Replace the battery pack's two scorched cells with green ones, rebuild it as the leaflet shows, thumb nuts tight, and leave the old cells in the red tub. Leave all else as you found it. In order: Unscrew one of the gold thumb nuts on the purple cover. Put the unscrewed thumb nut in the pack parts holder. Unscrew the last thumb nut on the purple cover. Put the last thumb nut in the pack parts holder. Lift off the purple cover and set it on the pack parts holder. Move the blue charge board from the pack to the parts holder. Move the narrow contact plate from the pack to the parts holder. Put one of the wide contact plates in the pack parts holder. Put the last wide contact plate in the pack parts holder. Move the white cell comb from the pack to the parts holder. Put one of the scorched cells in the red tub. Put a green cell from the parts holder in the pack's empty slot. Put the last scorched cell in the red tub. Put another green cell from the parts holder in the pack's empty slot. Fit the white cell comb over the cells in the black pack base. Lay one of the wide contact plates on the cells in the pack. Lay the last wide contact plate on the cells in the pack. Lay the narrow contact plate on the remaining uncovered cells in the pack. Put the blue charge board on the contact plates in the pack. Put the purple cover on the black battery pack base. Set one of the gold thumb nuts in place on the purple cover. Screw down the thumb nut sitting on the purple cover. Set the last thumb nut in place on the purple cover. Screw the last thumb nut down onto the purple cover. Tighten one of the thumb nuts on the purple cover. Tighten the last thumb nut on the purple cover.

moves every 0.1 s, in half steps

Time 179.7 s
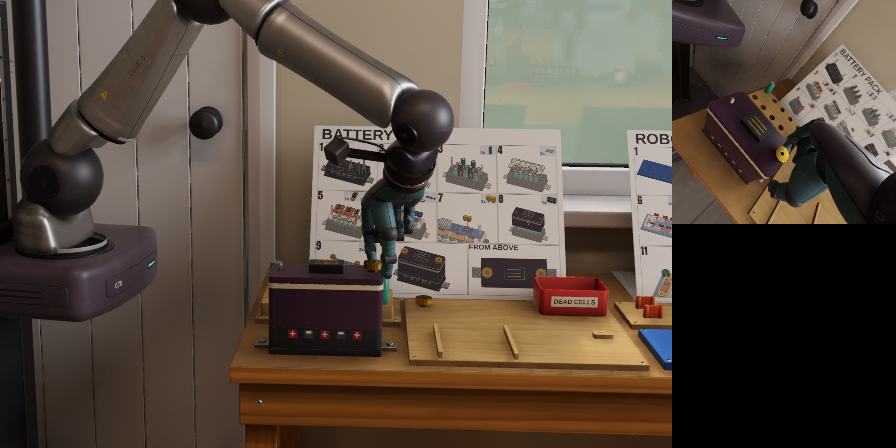C513 R512587590500600500474500597033t515516624i514584625m506544574r490540566l479539559e455495601

R469500452i501496500
R485500450i501493500
R507500463i501489500
R526498484i500488500
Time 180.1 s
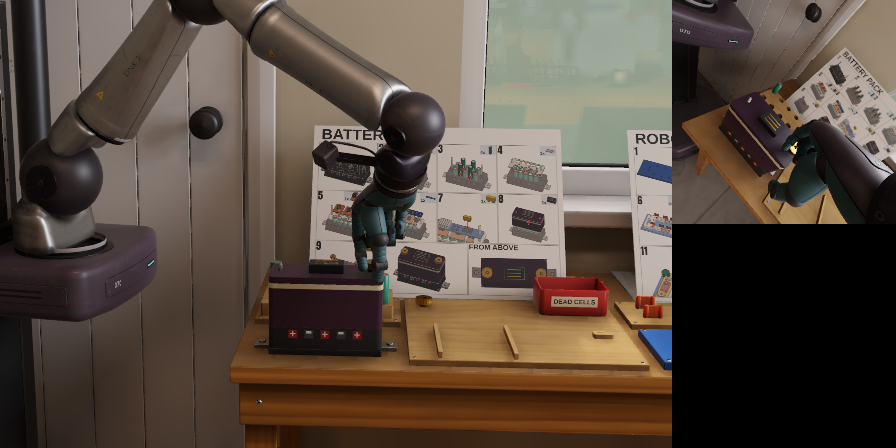C513 R510587583500600500474500597030t515516624i515578625m506544574r490540566l479539559e454496598

R537500514i500493500
R538498537i500499500
R528500551i499504500
R512500555i498509501
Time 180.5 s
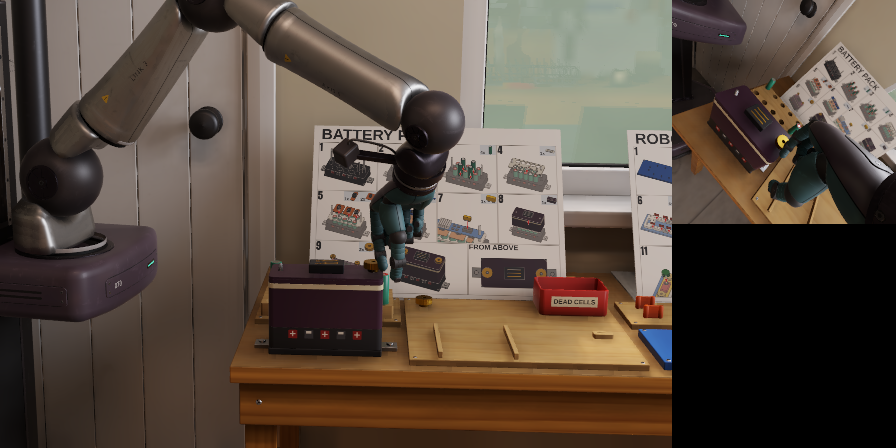C513 R516586587500600500474500597023t515516624i516564623m506544574r490540566l479539559e457498599

R490500542i498515502
R469502520i498519502
R464502501i499515500
R476498492i500504500
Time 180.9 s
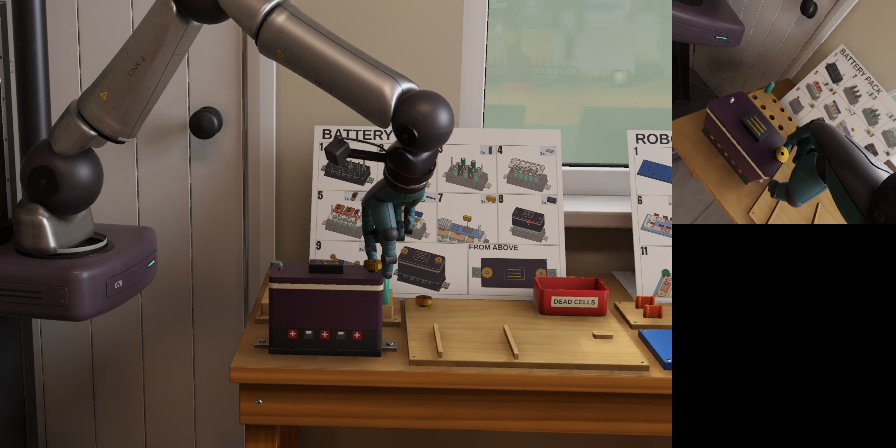C513 R513587591500600500474500597032t515516624i514582625m506544574r490540566l479539559e454495601

Ri501497500
Ri501494500
hold
Ri500495500
R491498488i500495500e503502503
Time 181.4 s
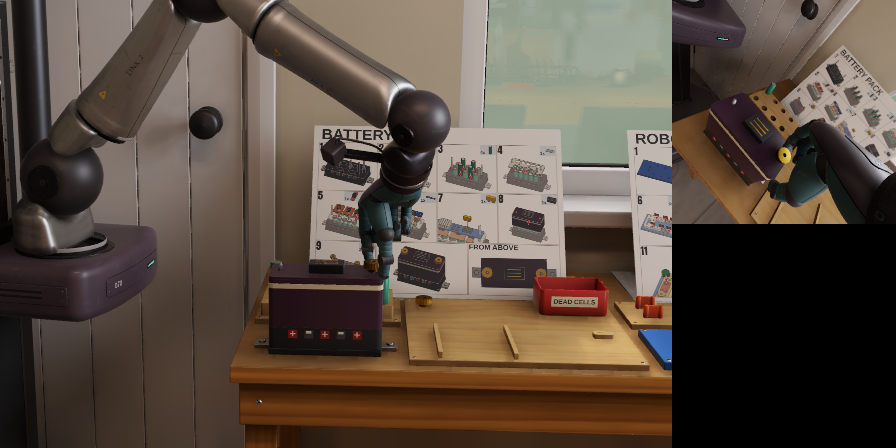C513 R512587590500600500474500597032t515516624i515581625m506544574r490540566l479539559e454495601

R479498467i501494500
R476498453
R484500446i501491500
R507500461i500489499
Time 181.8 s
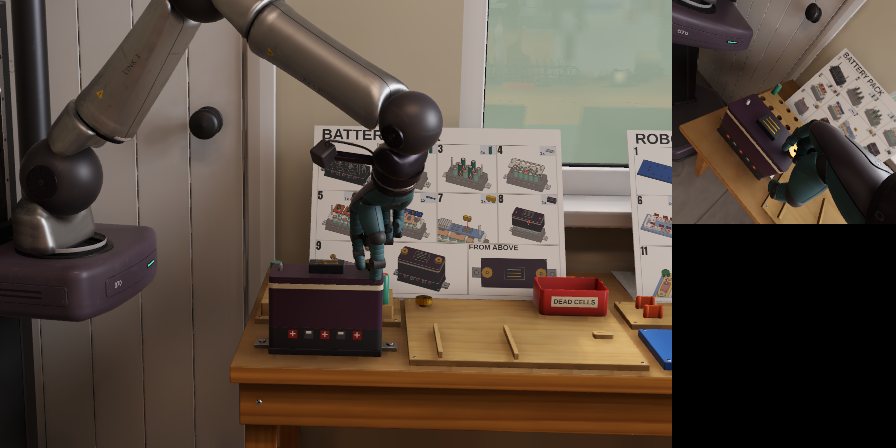C513 R509587583500600500474500597029t515516624i515577626m506544574r490540566l479539559e453495599

R527500486i500493499
R538500516i500501500
R538498537i500504500
R527498550i499505501
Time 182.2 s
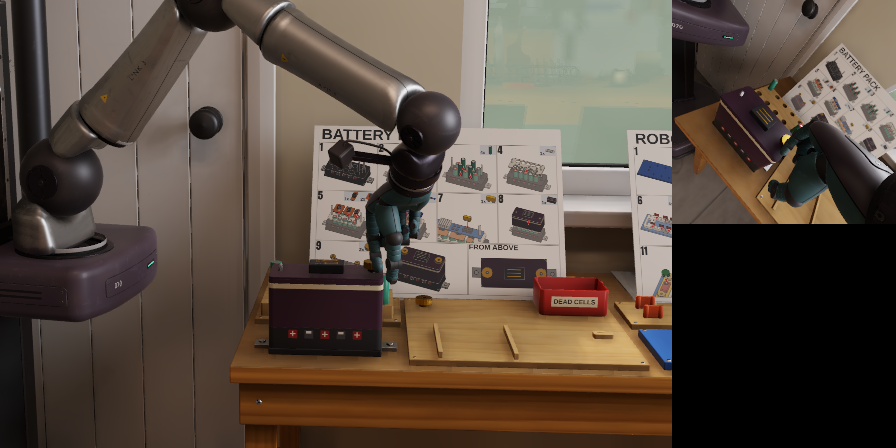C513 R515586585500600500474500597025t515516624i517567624m506544574r490540566l479539559e456498598

R512500555i498510501
R491502544i498516502
R470502522i498520502
R454502492i499515500
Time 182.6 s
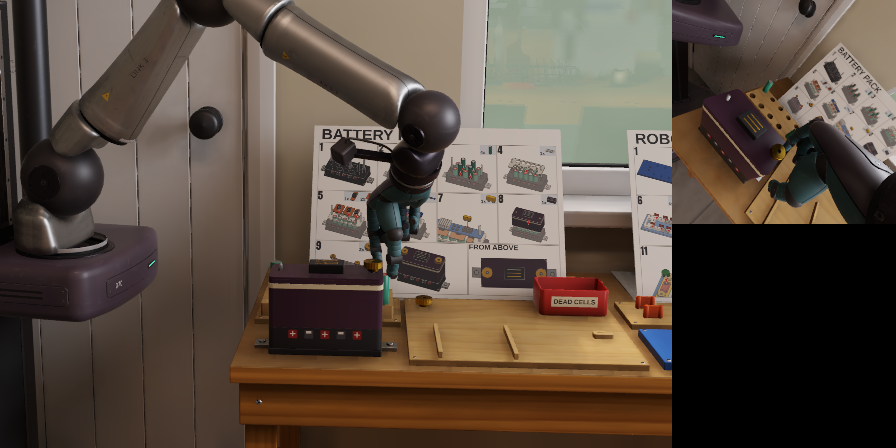C513 R514587591500600500474500597032t515516624i514582626m506544574r490540566l479539559e455496601

R451498467i500502500e480484497
R457500478i501495500e484486502
R476498516i501493500
R505498541i501494500
